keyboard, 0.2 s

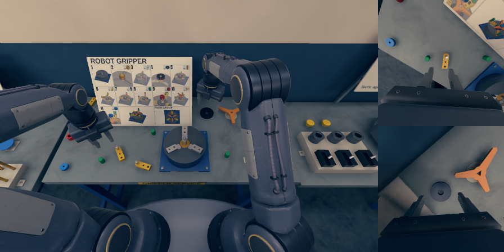R 92 585 538, 0 100 0, 86 0 -50, 84. L -307 525 305, 0 100 0, 86 -1 51, 38. Base. Head 0 54. Camera 646, 0 81 58, 100 0 0

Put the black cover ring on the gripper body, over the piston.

R> f4
